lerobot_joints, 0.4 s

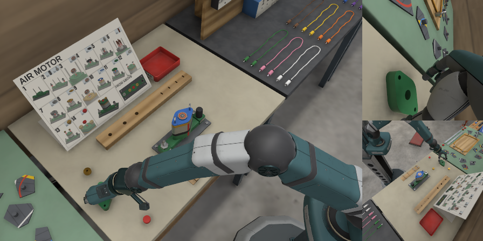R joints 11 49 85 -1 -42, 752 -143 41, 19 -45 -87, 93 37 2, 52, tips 15 1 124, 15 93 126, 6 44 75. Torso joints 630. Base. Camera 514 238 964, -2 -58 -82, -100 3 0
{"j1.pos": 10.7, "j2.pos": 48.8, "j3.pos": 85.3, "j4.pos": -0.9, "j5.pos": -41.8, "grip.pos": 54, "thumb_x.pos": 15.1, "thumb_y.pos": 1.1, "thumb_z.pos": 124.3, "index_x.pos": 15.0, "index_y.pos": 93.0, "index_z.pos": 125.6, "middle_x.pos": 6.4, "middle_y.pos": 43.6, "middle_z.pos": 74.6, "t1.pos": 629.7, "forward.pos": 0.0, "left.pos": 0.0, "turn_left.pos": 0.0}

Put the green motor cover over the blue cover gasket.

{"j1.pos": 10.6, "j2.pos": 49.7, "j3.pos": 85.3, "j4.pos": -1.7, "j5.pos": -41.7, "grip.pos": 54, "thumb_x.pos": 15.0, "thumb_y.pos": 1.1, "thumb_z.pos": 124.3, "index_x.pos": 15.0, "index_y.pos": 92.4, "index_z.pos": 124.8, "middle_x.pos": 6.4, "middle_y.pos": 43.5, "middle_z.pos": 74.6, "t1.pos": 629.6, "forward.pos": 0.0, "left.pos": 0.0, "turn_left.pos": 0.0}
